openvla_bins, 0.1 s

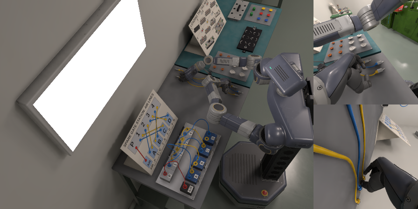R 176 -196 2062, -68 7 73, -44 76 -47, 9, tips 15 30 124, 15 64 125, 7 44 74, -10 40 66, -21 40 59. L 491 -96 1926, 51 63 58, -44 77 -45, 9, tips 18 -30 107, 18 -64 108, 6 -43 74, -10 -40 66, -21 -39 60. Base. Camera 1633, -11 -55 -83

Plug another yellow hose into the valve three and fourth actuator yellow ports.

128 128 128 128 128 128 26 128 128 128 128 128 128 128 128 128 128 128 128 128 128 128 128 128 128 128 128 128 23 128 128 128 128 128 128 128 128 128 128 128 128 128 128 128 128 128 128
